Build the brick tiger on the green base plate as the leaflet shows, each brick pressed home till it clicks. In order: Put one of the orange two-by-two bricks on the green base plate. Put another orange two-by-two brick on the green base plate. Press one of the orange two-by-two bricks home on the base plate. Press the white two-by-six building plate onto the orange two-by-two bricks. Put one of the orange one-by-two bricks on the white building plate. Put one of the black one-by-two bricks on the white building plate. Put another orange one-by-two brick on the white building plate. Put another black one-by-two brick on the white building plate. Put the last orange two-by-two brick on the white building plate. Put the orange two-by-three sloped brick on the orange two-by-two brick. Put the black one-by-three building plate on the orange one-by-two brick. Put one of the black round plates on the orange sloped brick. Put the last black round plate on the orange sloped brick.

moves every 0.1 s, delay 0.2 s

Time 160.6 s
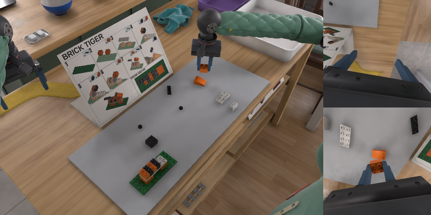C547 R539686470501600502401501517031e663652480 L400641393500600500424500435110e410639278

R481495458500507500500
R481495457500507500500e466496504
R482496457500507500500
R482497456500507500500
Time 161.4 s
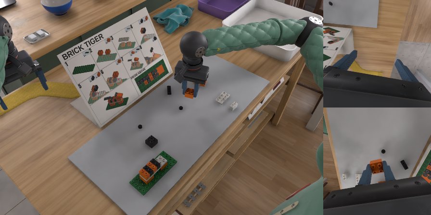C547 R522685432502600501408501538031e635649482 L400641392500600500424500435110e410639278

R483499455500507500500
R483497455500507500500
R483496456499507500500
R483496457499507501500
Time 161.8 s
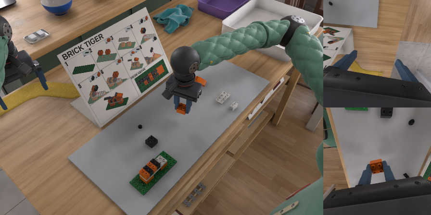C547 R514684412502600502412501548031e617647480 L399641392500600500424500435110e410639278

R482498457500507501500
R481499457500507500500e456496489
R481498456500507500500
R482498458500507501500
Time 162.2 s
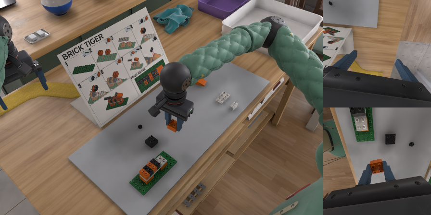C547 R505684392502600501418501558031e597644476 L400641392500600500424500435110e410639278

R484500459499507501500
R487506465499506500500
R491513475500504500500
R495515487
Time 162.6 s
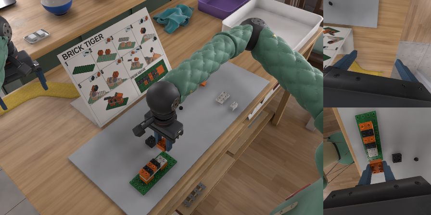C547 R498685375502600501425501566031e579643468 L399641392500600500424500435110e410639278

R499512496500501501500
R502506501
R502501501
hold
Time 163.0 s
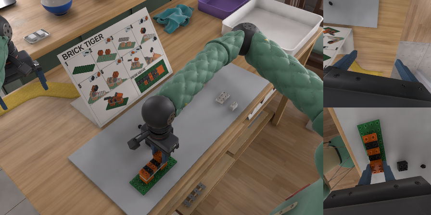C547 R496691372501600501426500567031e576646467 L400641392500600500424500435110e410639278

R501499499
hold
hold
R502498501
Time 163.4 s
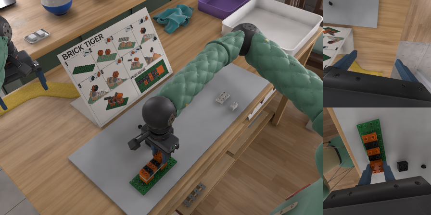C547 R496691371501600501426500567031e576646467 L399641392500600500424500435110e410639278

R503499501
hold
hold
hold
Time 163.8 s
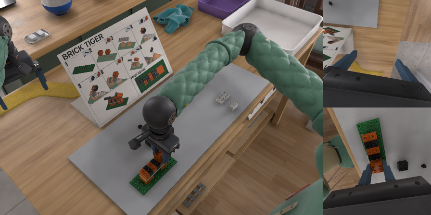C547 R497691372501600501426500567031e577646467 L400641392500600500424500435110e410639278

R500501499
R499503498
hold
R501499499
hold
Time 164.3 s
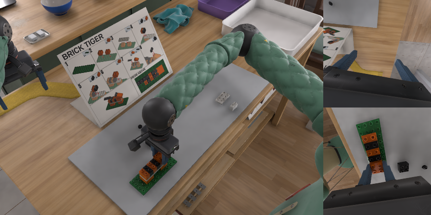C547 R496692371502600501426500567031e576646467 L400641392500600500424500435110e410639278

hold
R501499499
R501502499
R501504500
R501505500
R501506500
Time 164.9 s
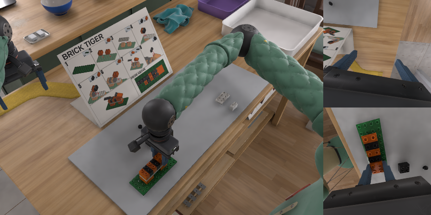C547 R496693371502600501426500567031e576647467 L400641392500600500424500435110e410639278

R501508500
R501507500
R501508500
R501509500
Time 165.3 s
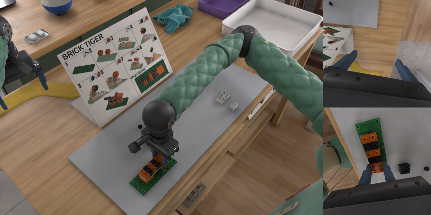C547 R496694371501600501426500567031e576648467 L400641392500600500424500435110e410639278

R501510500
R501511500
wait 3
R501508500
R501506500
R501503500
R501501500
R502499500
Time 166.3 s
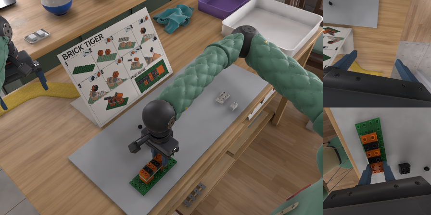C547 R496694371501600501426500567031e576648467 L400642392500600500424500435110e410639278

R502498500
R502497499
hold
hold
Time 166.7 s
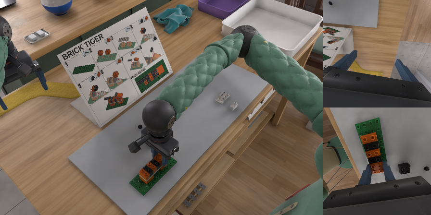C547 R496694371501600501426500567031e576648467 L399642392500600500424500435110e410639278

R501499500
hold
R501500500
R501500500
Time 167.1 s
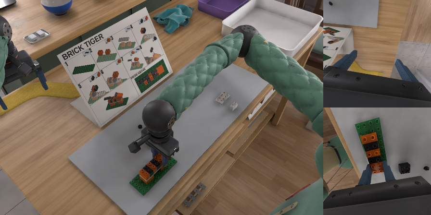C547 R496694371502600501426500567031e576648467 L400641392500600500424500435110e410639278

hold
hold
R501499500500500500515
R501499500500500500513
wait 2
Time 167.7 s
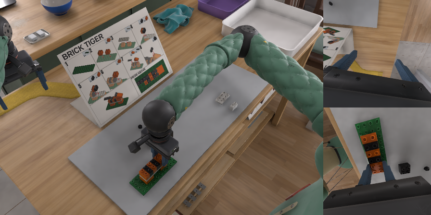C547 R496694371502600501426501567032e576648467 L400641392500600500424500435110e410639278

hold
R502499499
hold
hold
R501499500
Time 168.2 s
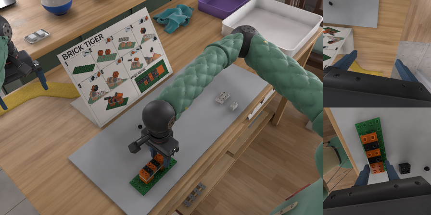C547 R496694371502600501426501567044e576648467 L400641392500600500424500435110e410639278

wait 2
R501491500
R502483501
R505478509500503500500
R509477519500507500500
R513485531500511500500
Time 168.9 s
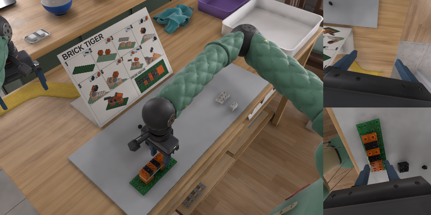C547 R497690372502600501426501568044e577645468 L400641392500600500424500435110e410639278

R516496539500513500500
R517501542500514500500
R518500543500514500500
R518500542500514500500
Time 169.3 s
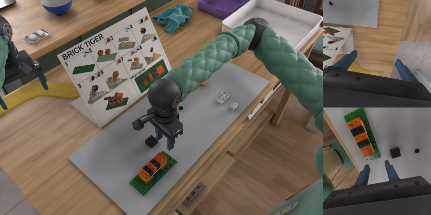C547 R502685387502600501439501579044e593644474 L400641392500600500424500435110e410639278

R519501541500515500500
R519500540500514500500e539501508
R518499540501514500503e538500507
R518499542501515500500
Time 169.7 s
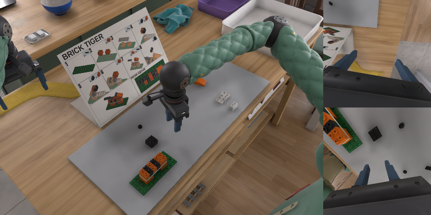C547 R510686405502600500458501591044e612645479 L400641392500600500424500435110e410639278

R518501542500514500500
R517501541500514500500
R517501540500514500500
R517500541500515500500
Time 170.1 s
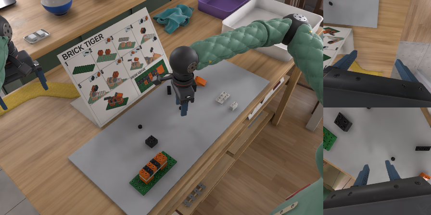C547 R517687424502600499479501598047e629646482 L400641392500600500424500435110e410639278

R517499542501515500500
R517498542501514500500e526501499
R518499541500514500500e525501498
R519499541500515500500e524503497 Le500502507
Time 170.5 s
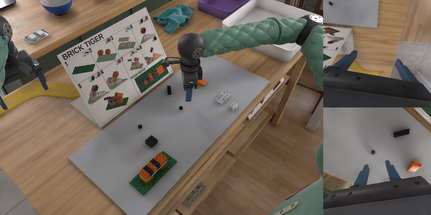C547 R523687440501600499499501600047e641647482 L400641392500600500424500435110e410639278

R519500542500515500500e524505498
R517499540501514500500e519502498
R516502538501513500500
R513509531500511500500
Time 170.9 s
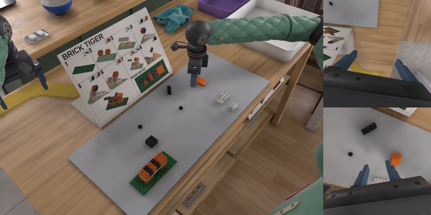C547 R531687461501600498524501597047e656647481 L400641392500600500424500435110e410639278

R509517521500508500500
R505517511
R502513502
R501506499
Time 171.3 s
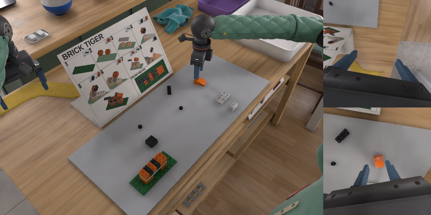C547 R536693473501600498538501592047e662651480 L400641392500600500424500435110e410639278

hold
hold
hold
R500499499
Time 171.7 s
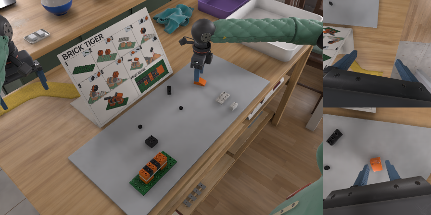C547 R536696473501600499538501592047e662651480 L400641392500600500424500435110e410639278

hold
R499499498
hold
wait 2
R502500499
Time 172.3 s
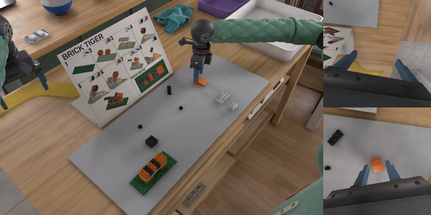C547 R536696473501600499538501592047e661651480 L400641392500600500424500435110e410639278

R503502498500501500500
R503506498
R503508498
R502509498
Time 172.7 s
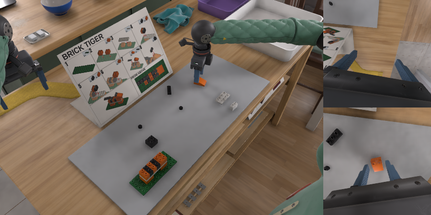C547 R537698472501600499539501592047e662652480 L400641392500600500424500435110e410639278

R501508499
R500505499
R500503499
hold
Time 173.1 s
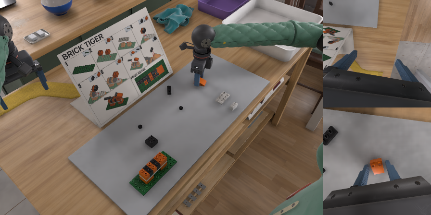C547 R537701472501600498539501592047e662654480 L400641392500600500424500435110e410639278

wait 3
R501499500
R502498500
hold
hold
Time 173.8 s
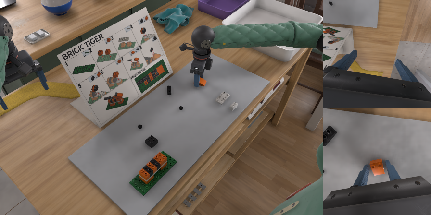C547 R537702472501600499539501592047e663654480 L400641392500600500424500435110e410639278

hold
R501499499500500500471
hold
hold
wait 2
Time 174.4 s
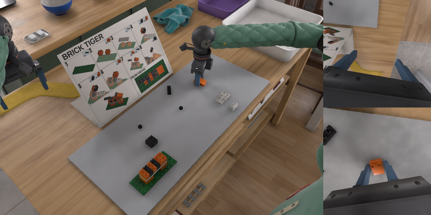C547 R537702472501600498539501592031e663654480 L400641392500600500424500435110e410639278

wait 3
R501491500
R501482499
R501470497e494488501
R499464494500498500500e491485501
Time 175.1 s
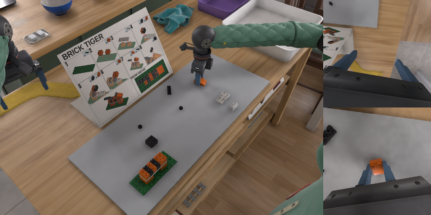C547 R537700472501600498539501592031e663653480 L400641393500600500424500435110e410639278

R492473480500493500500 Le501501506
R485486466500488500500
R483491459500486500500
R485495458500486500500
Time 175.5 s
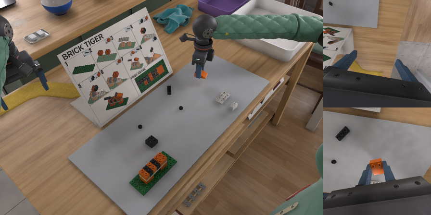C547 R536689468501600499535501594031e661648480 L400642392500600500424500435110e410640278

R485494457500485500500
R485494458500485500500
R484494458499485500500
R484494459499486500500
